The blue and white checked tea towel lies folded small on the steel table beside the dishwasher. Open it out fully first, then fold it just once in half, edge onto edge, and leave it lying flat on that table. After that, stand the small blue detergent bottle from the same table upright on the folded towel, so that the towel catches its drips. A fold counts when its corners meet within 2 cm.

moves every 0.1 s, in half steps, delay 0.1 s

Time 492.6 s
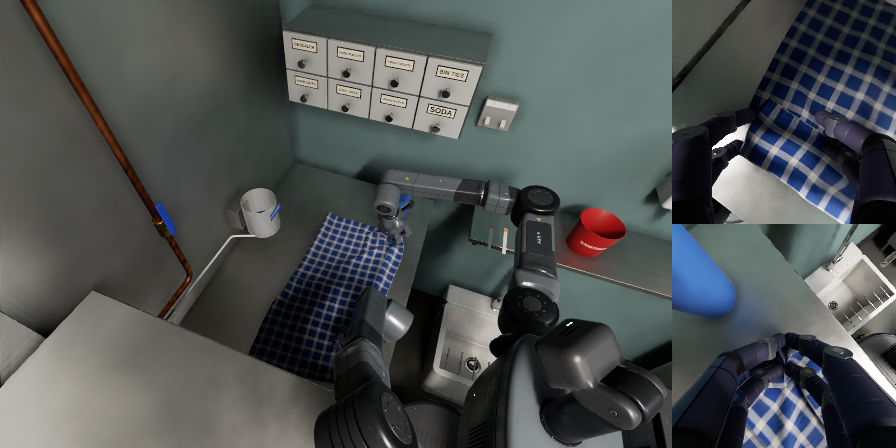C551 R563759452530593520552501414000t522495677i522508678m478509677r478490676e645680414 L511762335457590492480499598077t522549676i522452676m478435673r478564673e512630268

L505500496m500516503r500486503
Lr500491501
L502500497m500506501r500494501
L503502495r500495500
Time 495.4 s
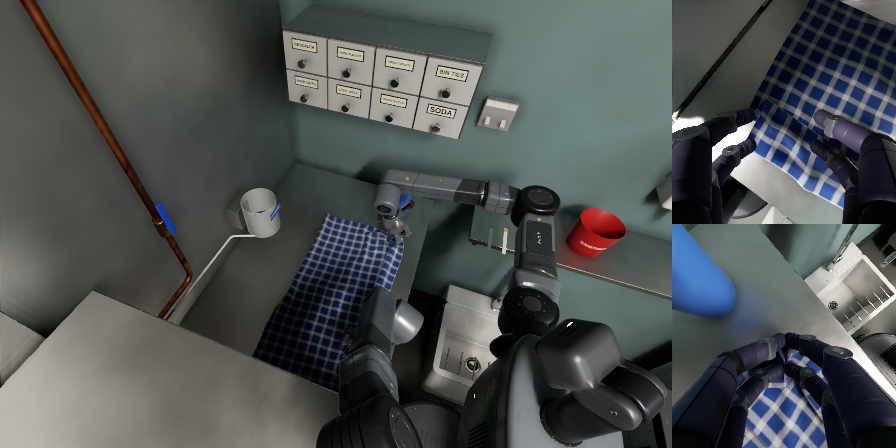C551 R563759452530593520552502414000t522495677i522508678m478509677r478490676e645680414 L515755331456589492482500598063t522541676i522459676m478458676r478542676e513625263

L502504489500508504500t500498500i500502500m500501500r500498500
L501504491500508504500t500492498i500511498m500510498r500489498
L502506492501508503500t500496500i500503500m500503500r500496500
L502506492501510503500t500496500i500504500m500504500r500496500e511490502
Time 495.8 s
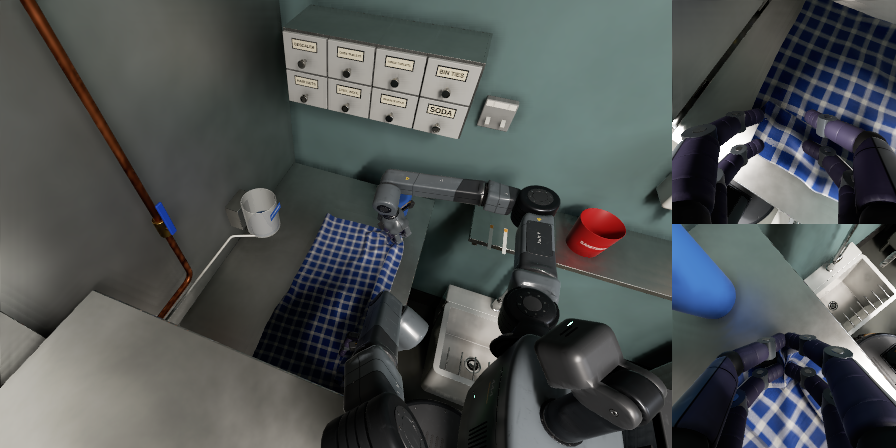C551 R563759452530593520552502414000t522495677i522508678m478509677r478490676e645680414 L515756329453588495488499599044t522532675i522469675m478467675r478531675e515624263

L502504489500510504500t500497500i500505500m500505500r500495500
L502506489498508503500t500488496i500518495m500518495r500482495
L501506491498508503500t500497500i500503500m500503500r500497500
L501508491500508504500t500504501i500495501m500496501r500505501
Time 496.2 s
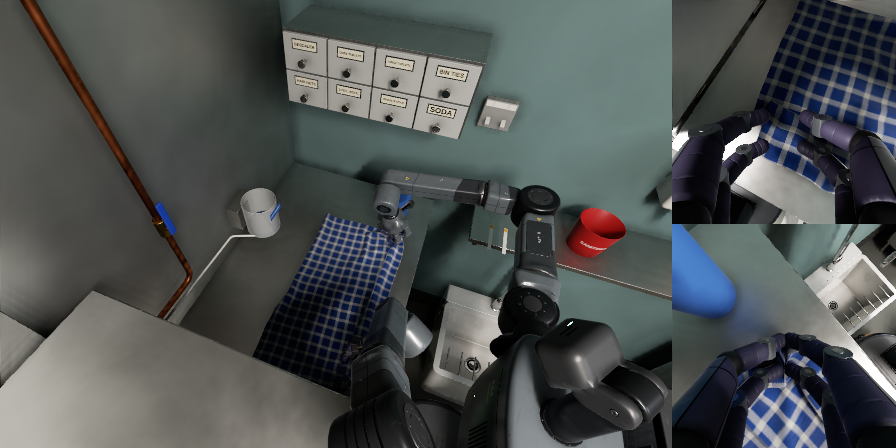C551 R564759452530593520552502414000t522495677i522508678m478509677r478490676e645680414 L516758327450587498495500600024t522523674i522480673m478478673r478520673e517622264

L501514494i500490503m500491503r500510503
L502518497
L501518498500502500500
L500514500
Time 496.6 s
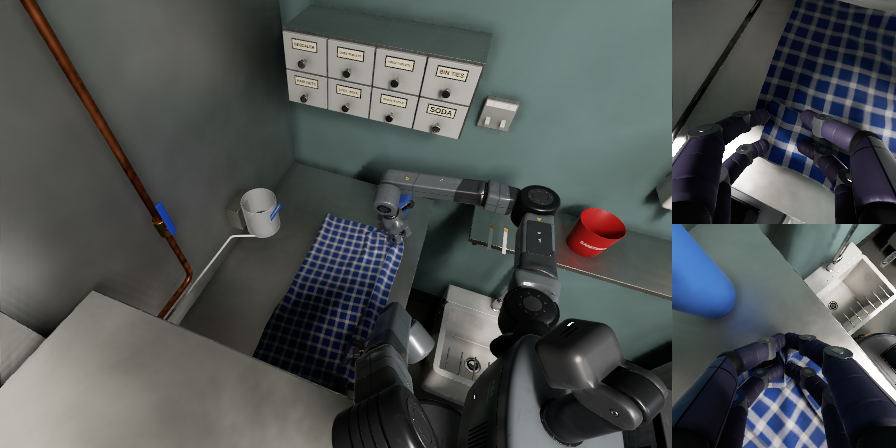C551 R563759452530593520552502414000t522495677i522508678m478509677r478490676e645680414 L516761326449586499498500600039t522530676i522471676m478471676r478529676e517623266

L500508500
hold
Lr500501500
hold
Lt500497500i500505500m500504500r500496500
Lt500496500
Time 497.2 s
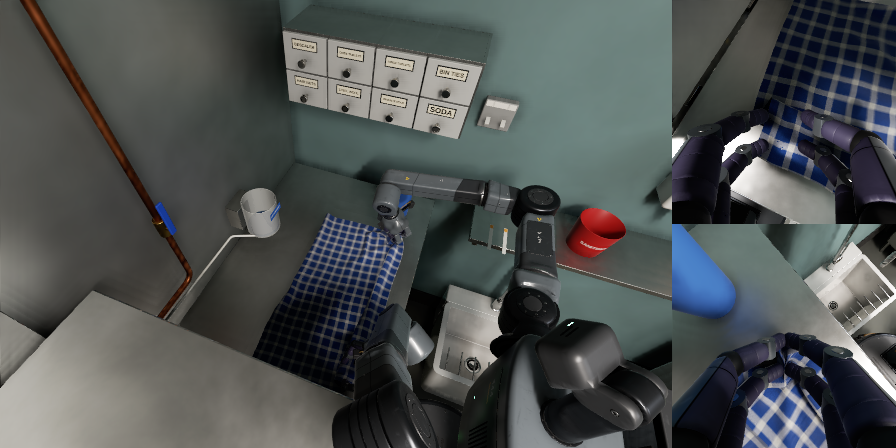C551 R563759452530593520552502414000t522495677i522508678m478509677r478490676e645680414 L516762326449586500499500600040t522530676i522471676m478470676r478529676e517624267

Lt500496500i500505500m500505500r500495500
Lt500496500i500505500m500504500r500495500
Lt500496500i500505500m500504500r500495500
L498504499t500496500i500505500m500504500r500495500
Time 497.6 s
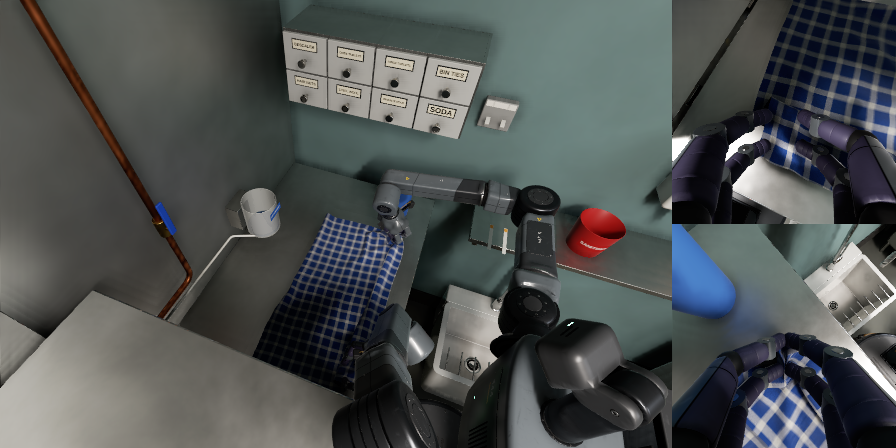C551 R564759452530593520552502414000t522495677i522508678m478509677r478490676e645680414 L516762326449586500499500600029t522525676i522476676m478474676r478525676e517624267

Lt500496500i500506500m500504500r500495500
Lt500496500i500505500m500504500r500495500
Lt500496500i500506499m500504500r500495500
Lt500496500i500506499m500504500r500495500
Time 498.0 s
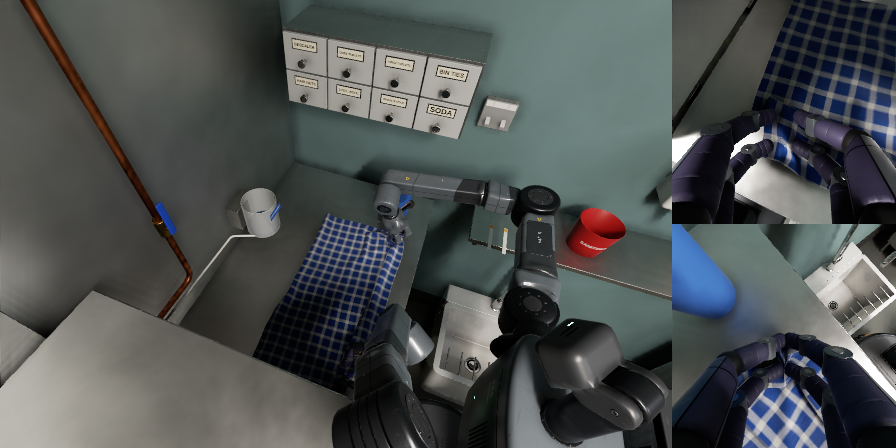C551 R564759452530593520552502414000t522495677i522508678m478509677r478490676e645680414 L516762326449586500499499600017t522520676i522483676m478478675r478520676e517624267

Lt500496500i500505500m500504500r500495500
Lt500496500i500504500m500504500r500495500
Lt500496500i500504500m500504500r500495500
Lt500496500i500505500m500504500r500495500
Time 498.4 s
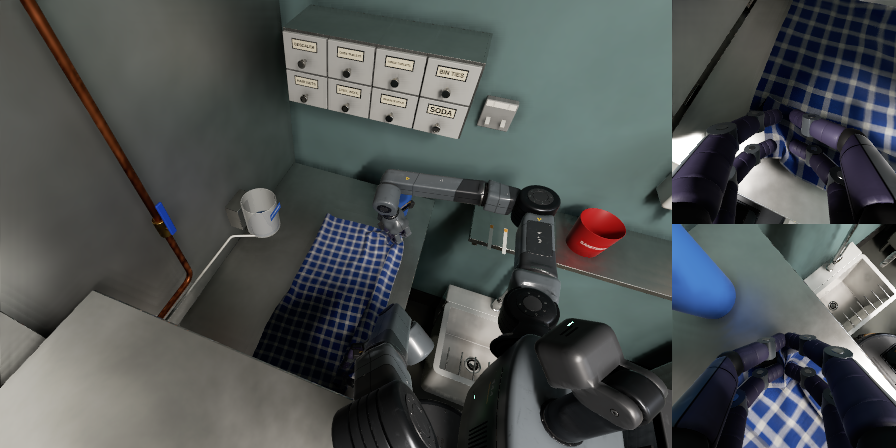C551 R564759452530593520552502414000t522495677i522508678m478509677r478490676e645680414 L516762326449586500499499600006t522514675i522489676m478482675r478516676e517624267

Lt500496500m500504500r500495500
Lt500496500i500505500m500504500r500495500
Lt500496500i500505500m500504500r500495500
Lt500495501i500506500m500504501r500494500
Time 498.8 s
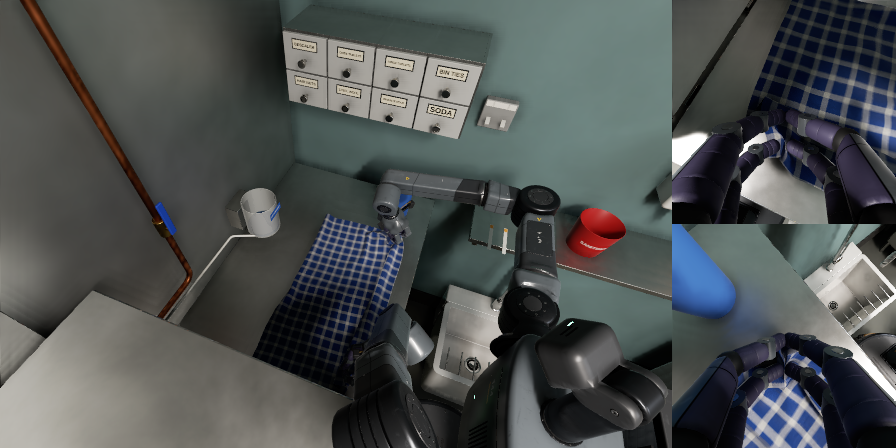C551 R564759452530593520552502414000t522495677i522508678m478509677r478490676e645680414 L516762326449586500499499600000t522510676i522493676m478487675r478513676e517624267

Lt500495500i500505499m500504500r500494500
Lt500493499m500505500r500494500
Lt500493498m500506499r500493499
Lm500507499r500497499
